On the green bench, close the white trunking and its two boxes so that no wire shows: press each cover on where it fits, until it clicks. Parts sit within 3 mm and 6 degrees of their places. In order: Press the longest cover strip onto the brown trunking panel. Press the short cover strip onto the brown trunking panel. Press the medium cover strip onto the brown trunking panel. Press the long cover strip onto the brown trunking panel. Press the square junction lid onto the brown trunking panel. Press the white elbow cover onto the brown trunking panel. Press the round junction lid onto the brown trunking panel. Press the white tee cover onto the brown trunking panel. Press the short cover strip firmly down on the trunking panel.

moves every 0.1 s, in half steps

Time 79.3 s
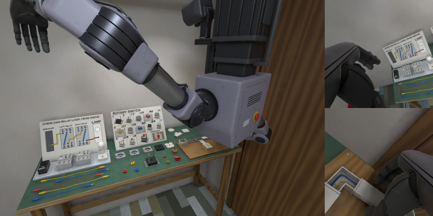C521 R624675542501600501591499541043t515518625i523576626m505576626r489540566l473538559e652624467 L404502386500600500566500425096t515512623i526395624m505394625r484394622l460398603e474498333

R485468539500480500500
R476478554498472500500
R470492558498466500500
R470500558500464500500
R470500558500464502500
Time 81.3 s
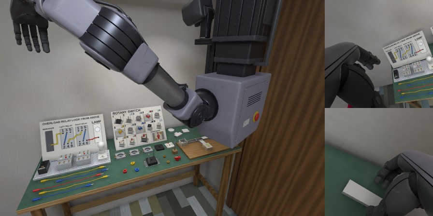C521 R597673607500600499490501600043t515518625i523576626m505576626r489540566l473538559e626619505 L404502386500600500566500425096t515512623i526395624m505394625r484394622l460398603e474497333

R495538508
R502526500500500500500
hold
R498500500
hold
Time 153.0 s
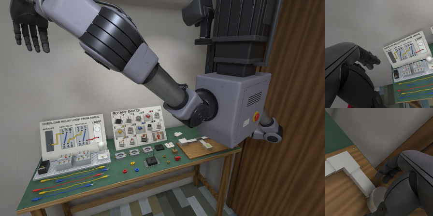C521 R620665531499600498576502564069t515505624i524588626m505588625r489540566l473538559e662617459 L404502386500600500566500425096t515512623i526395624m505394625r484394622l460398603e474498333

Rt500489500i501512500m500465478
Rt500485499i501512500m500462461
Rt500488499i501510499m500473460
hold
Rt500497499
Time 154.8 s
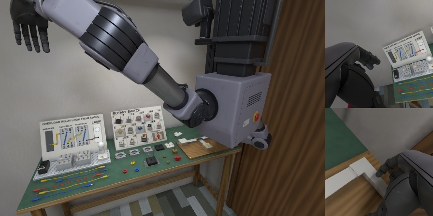C521 R608666537496600502576502565048t515504624i525592625m505544574r489540566l473538559e646628458 L404502386500600500566500425096t515512623i526395624m505394625r484394622l460398603e474498333

R420502534508496505500t500510500i499491500
R419504536506496506500i499490500
R419506538506498506500t500505500i499494500
R419506536508498505500t500503500i500495500
R422504532508498505500i500495500
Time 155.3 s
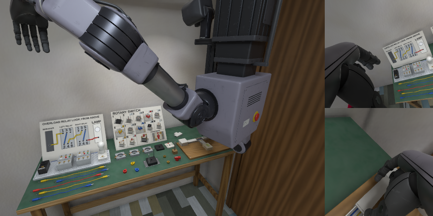C521 R586667547491599508574501567034t515514624i524580626m505544574r489540566l473538559e618637459 L404502386500600500566500425096t515512623i526395624m505394625r484394622l460398603e474497333

R424506532506498506500
R424508534506498506500t500498500i500499500
R421508536508496505500t500506499i499493499m500500499r500500499l500500499
R422506534508496505500t500500499i500499500m500499500r500499500l500499500
R424504532506498506500t500503500i500497500m500499500r500500499l500499500
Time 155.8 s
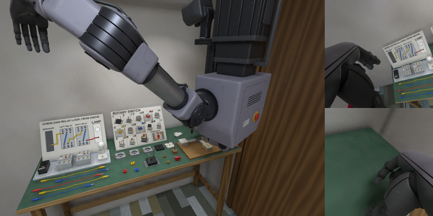C521 R565669557487598514572500569028t515516624i523574625m505543574r489540566l473537559e598637464 L404502386500600500566500425096t515512623i526395624m505394625r484394622l460398603e474497333

R422502534506498506500t500499501i500503501m500500501r500500501l500500501
R421504536
R422508534i500502500
R420506534
R420502534
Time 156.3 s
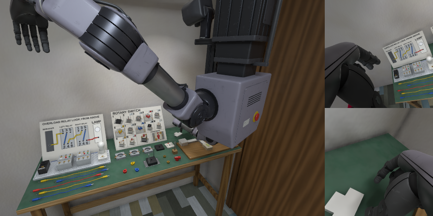C521 R543670566485598516572500570029t515516625i523577626m505543575r489540567l473538560e580632472 L404502386500600500566500425096t515512623i526395624m505394625r484394622l460398603e474497333

R422506534
R426514530
R451528520
R479536508
R496528500
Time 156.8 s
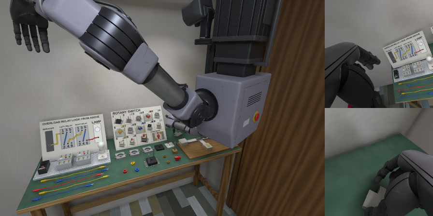C521 R530677571485598515572500570029t515516625i523577626m505543575r489540567l473538560e568625481 L404502386500600500566500425096t515512623i526395624m505394625r484394622l460398603e474497333

hold
hold
hold
R500502500
R500504502
R500508502
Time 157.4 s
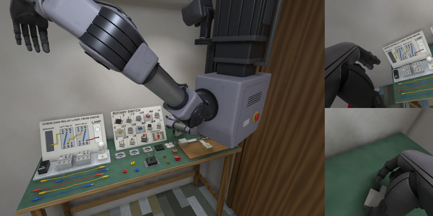C521 R530677572485598516572500570029t515516625i523577626m505543575r489540567l473538560e568625481 L404502386500600500566500425096t515512623i526395624m505394625r484394622l460398603e474498333

R502508502
R502508500
R502510500
R500510500
R500510500
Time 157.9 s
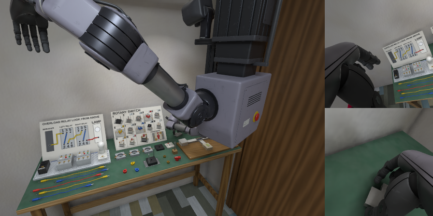C521 R530680572485598516572500570029t515516625i523577626m505543575r489540567l473538560e569625481 L404502386500600500566500425096t515512623i526395624m505394625r484394622l460398603e474498333

R500510500
R500508500
R500506500
hold
R500502500
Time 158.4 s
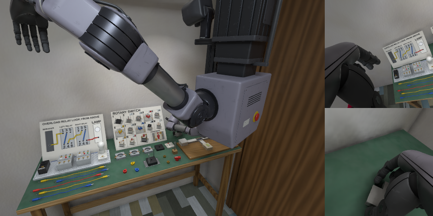C521 R530682572485598516572500570029t515516625i523577626m505543575r489540567l473538560e569624482 L404502386500600500566500425096t515512623i526395624m505394625r484394622l460398603e474498333

R500502500
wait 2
R500502500t500503499i500498500
R500504500t500506499i500495500
hold
Rt500504500i500495500
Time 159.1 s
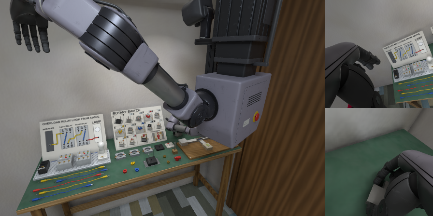C521 R530683572485598516572500570022t515521624i523572626m505543575r489540567l473538560e568624482 L404502386500600500566500425096t515512623i526395624m505394625r484394622l460398603e474498333

Rt500503500i500495500
Rt500503500i500495500
Rt500500501i500498500
Rt501507499i500493498m500500499r500500499l500500499
Rt501515497i499486496m500500497r500500497l500500497
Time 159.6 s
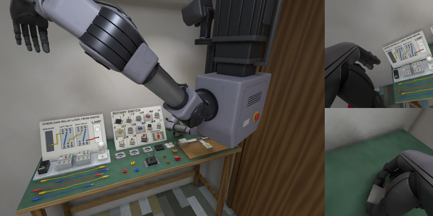C521 R530682572485598516572500570019t515522625i522568625m505544574r489540566l473538560e569624482 L404502386500600500566500425096t515512623i526395624m505394625r484394622l460398603e474498333

Rt502522494i498480494
Rm500500497r500500497
Rt503522494i498479493m500500497r500500497l500500498
R500498500t504521494m500500497r500500497l500500498
R502488500t505521494m500500497r500500497l500500498
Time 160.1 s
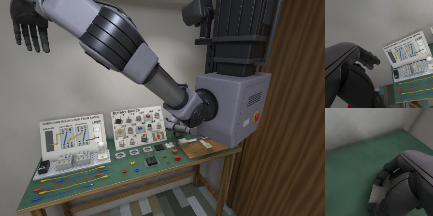C521 R530682572485598516572500570016t513525624i522568625m505544569r489540561l473538556e569624482 L404502386500600500566500425096t515512623i526395624m505394625r484394622l460398603e474498333

R502474498m500500497r500500497l500500498
R500458498
R500446498500498500500m500500497r500501497l500501498
R506448496500488500500
R514462493500478500500t505521494m500500497l500501498
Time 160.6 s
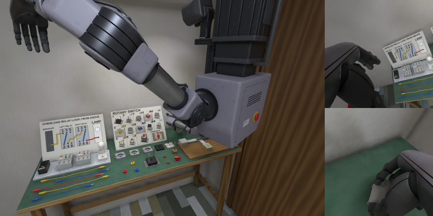C521 R531670571483597515567500574016t513525624i522568625m505544565r488541557l473538553e570626479 L404501386500600500566500425096t515512623i526395624m505394625r484394622l460398603e474498333

R519478489500470500500m500501498r500501499l500501498
R519490489500468500500
R521498486500466500500
R523500486500466500500t506521494m500501499r500501499l500501499
R525502486500466500500
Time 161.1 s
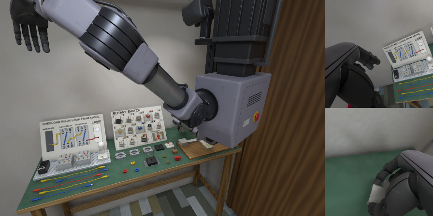C521 R537668567480598509542500591017t514524624i522568625m505545563r488542556l472540551e580632473 L404502386500600500566500425096t515512623i526395624m505394625r484394622l460398603e474498333

R523502486498466500500
R523500486498464500500
R521500484500464500500
R521500482500464500500
R519500485498466502500
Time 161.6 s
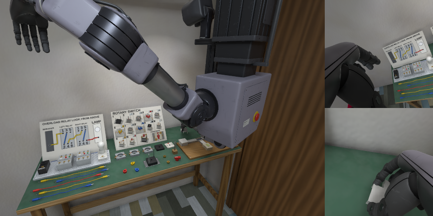C521 R543669562478598501510501600018t515524624i522568625m505545563r488543556l472540551e592636469 L404502386500600500566500425096t515512623i526395624m505394625r484394622l460398603e474498333

R521498486498468502500
R523498486500466500500
R521498484500466500500
R519498487498466500500
R523500486498464500500
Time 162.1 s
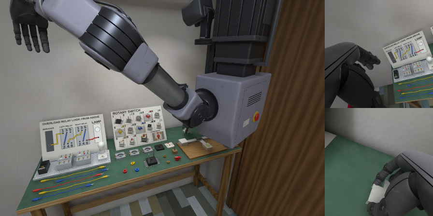C521 R548668558479598494478501597018t515524624i522568625m505545563r488543556l472540551e606636470 L404502386500600500566500425096t515512623i526395624m505394625r484394622l460398603e474498333

R523500486500464500500
R523500484500466500500
R521498486498466502500
R521500486498466502500
R521500486498466500500
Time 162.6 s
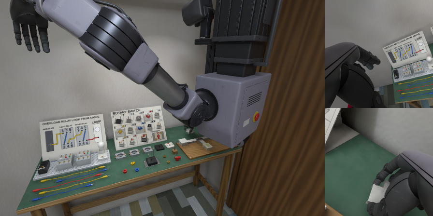C521 R554668554482598487448502585018t515524624i522568625m505545563r488543556l472540551e622634474 L404502386500600500566500425096t515512623i526395624m505394625r484394622l460398603e474498333

R521500484498466500500
R519500485500466500500
R521502484500464500500
R519500485498464502500
R521498486498466502500
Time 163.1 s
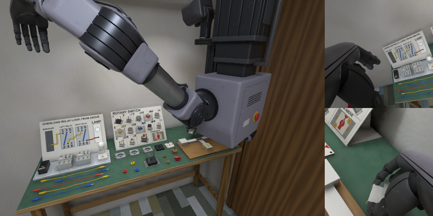C521 R560668549487597482423502564018t515524624i522568625m505545563r488543556l472540551e636628480 L404502386500600500566500425096t515512623i526395624m505394625r484394622l460398603e474497333

R519498487498466500500
R521500486498464500500
R521502486498466500500
R523502484500464500500
R519502483500464500500
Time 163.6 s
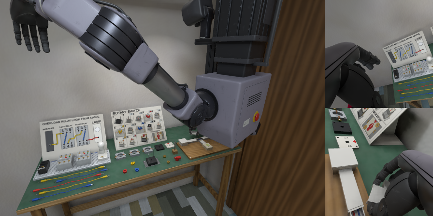C521 R565668545494597479406502535018t515524624i522568625m505545563r488543556l472540551e644622487 L404502386500600500566500425096t515512623i526395624m505394625r484394622l460398603e474498333

R519502485498466500500
R519502487498466500500
R517500487498466500500
R517500485498466500500
R517500485500466500500
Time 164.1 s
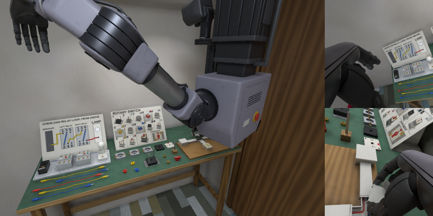C521 R571669541501597477400502504018t515524624i522568625m505545563r488543556l472540551e647618492 L404502386500600500566500425096t515512623i526395624m505394625r484394622l460398603e474497333

R519500485500466500500
R521500484498466500500
R521500484498466500500
R523504482500468500500
R523510482500472498500
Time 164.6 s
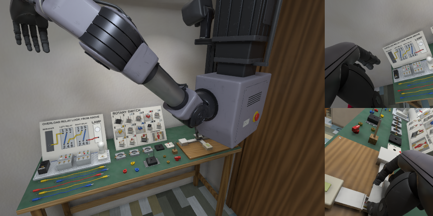C521 R577670536508597478404502473018t515524624i522568625m505545563r488543556l472540551e646617494 L404502386500600500566500425096t515512623i526395624m505394625r484394622l460398603e474497333

R517518487498484498500
R508520493
R504514496
hold
hold
hold
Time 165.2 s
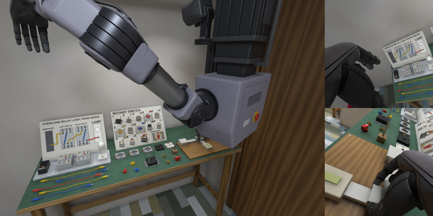C521 R578673535509597478405502469018t515524624i522568625m505545563r488543556l472540551e646618493 L404502386500600500566500425096t515512623i526395624m505394625r484394622l460398603e474498333

R500500500502498502500
R498502502504498506500
R498504502509498509500
R498506502
R500506500
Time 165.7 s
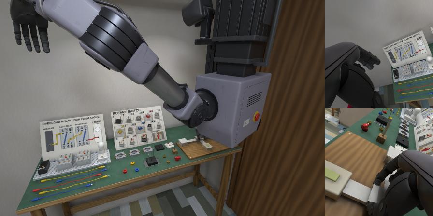C521 R578674535505598482405499468018t515524624i522568625m505545563r488543556l472540551e647617492 L404502386500600500566500425096t515512623i526395624m505394625r484394622l460398603e474498333

R498504500
hold
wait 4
R502502498
hold
R500502498
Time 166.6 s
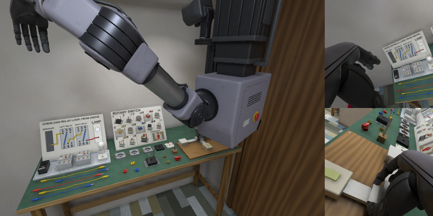C521 R578674535505598482405499468018t515524624i522568625m505545563r488543556l472540551e647617492 L404502386500600500566500425096t515512623i526395624m505394625r484394622l460398603e474498333

R500502500
R500504500
hold
R500502500
hold
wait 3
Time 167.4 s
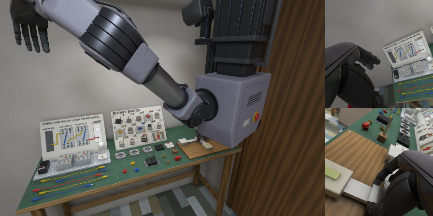C521 R578675535505598482405499468018t515524624i522568625m505545563r488543556l472540551e647618492 L404502386500600500566500425096t515512623i526395624m505394625r484394622l460398603e474498333

hold
R500500502
hold
R498502502
hold
R498502500
